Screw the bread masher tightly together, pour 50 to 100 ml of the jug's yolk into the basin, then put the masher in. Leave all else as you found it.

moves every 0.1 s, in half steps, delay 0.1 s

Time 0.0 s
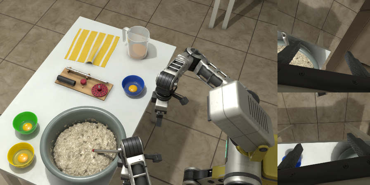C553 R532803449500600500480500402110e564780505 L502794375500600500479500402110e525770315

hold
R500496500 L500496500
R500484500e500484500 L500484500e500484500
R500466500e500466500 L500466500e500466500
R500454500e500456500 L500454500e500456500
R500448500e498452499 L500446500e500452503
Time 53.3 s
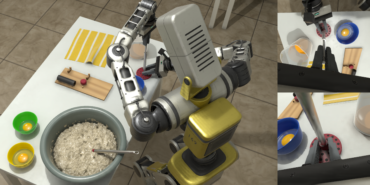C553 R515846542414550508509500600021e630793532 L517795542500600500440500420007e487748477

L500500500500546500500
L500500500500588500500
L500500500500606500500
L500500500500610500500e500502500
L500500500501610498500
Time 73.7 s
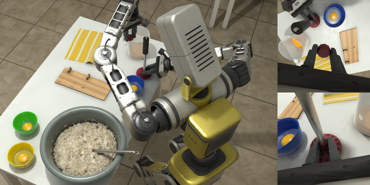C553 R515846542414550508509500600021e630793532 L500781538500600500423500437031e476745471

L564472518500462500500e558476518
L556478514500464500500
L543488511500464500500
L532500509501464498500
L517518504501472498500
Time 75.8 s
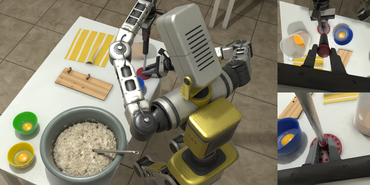C553 R515846542414550508509500600021e630793532 L517784542500600500460500409031e489744477

L500500500500588500500e502500501
L500500500500604500500
L500500500500604500500
L500500500500604500500e500498497
L500500500500604500500
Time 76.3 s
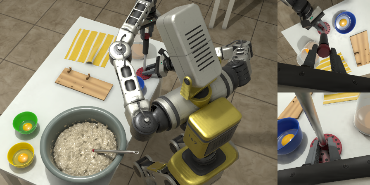C553 R515846542414550508509500600021e630793532 L517784542500600500409500458031e489745477

L500500500500604500500
L500500500500606500500
L500500500500606500500
L500500500500606500500e500500500
L500500500500606500500
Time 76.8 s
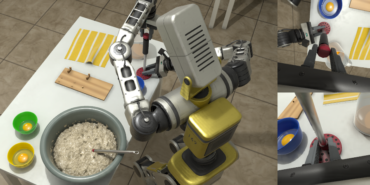C553 R515846542414550508509500600021e630793532 L517784542500600500415500553031e489746477

L500500500501604498500
L500500500501604498500e499498502
L500500500500606500500
L500500500500606500500
L500500500500604500500
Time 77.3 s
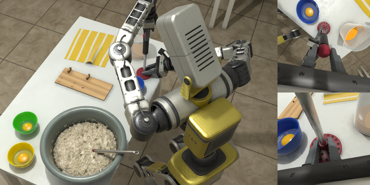C553 R515846542414550508509500600021e630793532 L517784542500600500498500600031e489745477

L500500500500604500500e498498496
L500500500500606500500
L500500500500606500500
L500500500500606500500
L500500500501606498500
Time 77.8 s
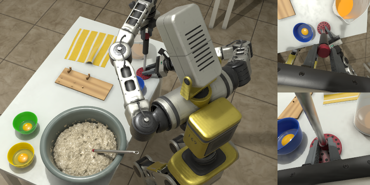C553 R515846542414550508509500600021e630793532 L517784542500600500577500564031e489746477

L500500500501598498500e499496502
L500500500500560500500
L500500500500520500500
hold
hold
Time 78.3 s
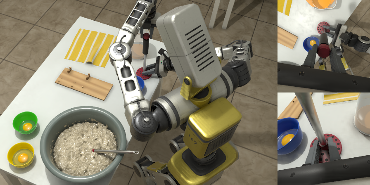C553 R515846542414550508509500600021e630793532 L517784542500600500600500492031e489746477

L500500500500500500515
L500500500500502500513
hold
hold
L500500500500474500500
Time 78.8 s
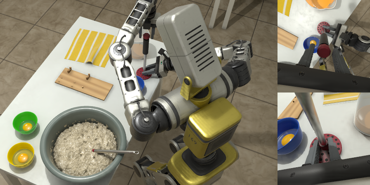C553 R515846542414550508509500600021e630793532 L517784542500600500600500491044e489746477

L500500500500430500500
L500500500500402500500
L500500500500392500500e498496499
L500500500500392500500
L500500500500392500500
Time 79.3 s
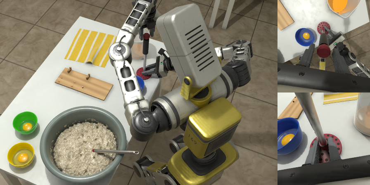C553 R515846542414550508509500600021e630793532 L517784542500600500585500553044e489746477

L500502500500390500500
L500500500500390500500e500498500
L500500500500392500500
L500500500500392500500
L500500500498390499500e501494498
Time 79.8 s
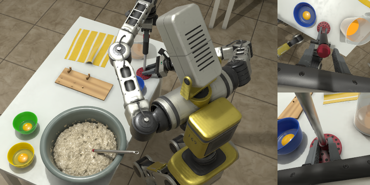C553 R515846542414550508509500600021e630793532 L517784542500600500508500600044e489746477

L500500500498390499500
L500498500500392500500
L500500500499392502500
L500500500500390500500e500496500
L500500500500390500500
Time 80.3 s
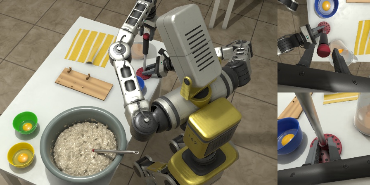C553 R515846542414550508509500600021e630793532 L516784542500600500413500549044e489745477

L498500499500392500500
L500500500500392500500
L500500500500390500500e500494500
L500500500500390500500
L500498500500392500500
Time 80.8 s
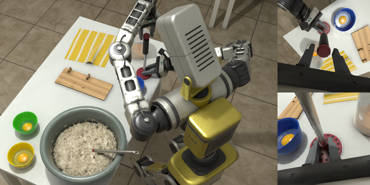C553 R515846542414550508509500600021e630793532 L516784542500600500408500460044e489745477

L500500500498392499500
L500500500498416499500e501494498
L500500500500460500500
hold
hold
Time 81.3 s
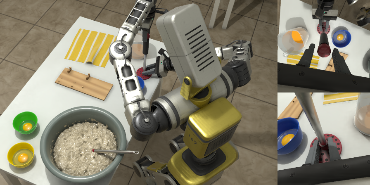C553 R515846542414550508509500600021e630793532 L516784542500600500474500403044e489744477

L500500500500500500460
L500500500500500500460
L500500500500500500464
hold
L500500500500524500500
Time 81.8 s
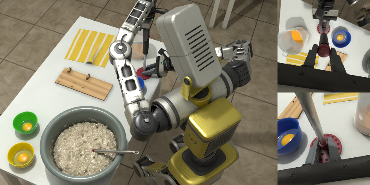C553 R515846542414550508509500600021e630793532 L516784542500600500475500403030e489744477

L500500500500568500500
L501500498500600500500
L500502500500608500500
L500500500500608500500e500500500
L500500500500608500500
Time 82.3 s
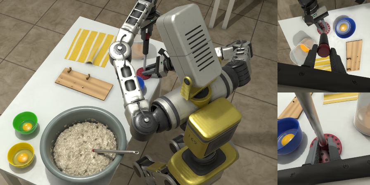C553 R515846542414550508509500600021e630793532 L516784542500600500421500438031e489745477

L500500500500610500500
L500500500500610500500
L500500500500608500500e498498496
L500500500500608500500
L500500500500610500500
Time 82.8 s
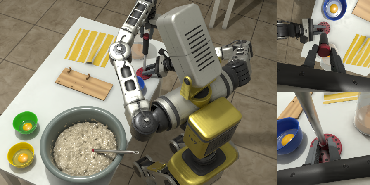C553 R515846542414550508509500600021e630793532 L517784542500600500406500535031e489745477

L500502500500610500500
L500502500500608500500e498498499
L500502500500608500500
L500502500500610500500
L500502500500610500500
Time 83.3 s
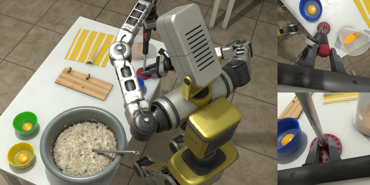C553 R515846542414550508509500600021e630793532 L517784542500600500482500598031e489745477

L500502500500608500500
L499500502500608500500e502500501
L499500502500610500500
L500502500500610500500
L500502500500608500500e500500500
